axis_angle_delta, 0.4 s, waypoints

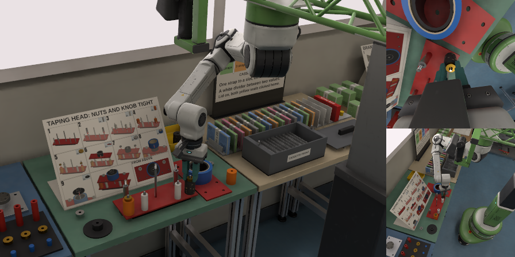R 517 115 83, 0 0 -100, -79 -61 0, 23. Base. Camera -572 830 931, 74 -49 -46, -54 -84 4

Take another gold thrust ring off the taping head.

position: 0.0 0.0 1.1; gripper: 0.0
base: 0.0 0.0 0.0
